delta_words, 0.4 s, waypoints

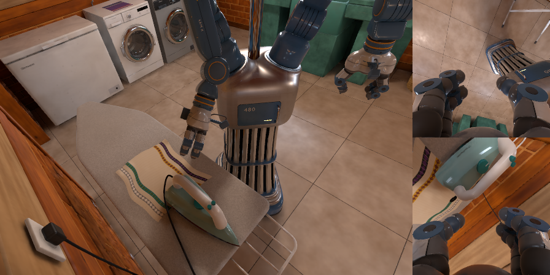R -95 471 411, -40 73 -55, 17 -53 -83, 49, tips 0 -37 116, 15 35 118, -15 35 118. L 399 407 535, 0 100 0, -94 0 33, 46, tips 0 35 116, 15 -33 117, -15 -33 117. Camera 1586, -7 73 68, 100 10 0

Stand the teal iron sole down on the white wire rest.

R right 42 down 28 near 30 tipnear 12 cw 22 tipright 2 close 1t500500500i500500500m500500500 L up 1 open 1t500500500i500500501m500500501
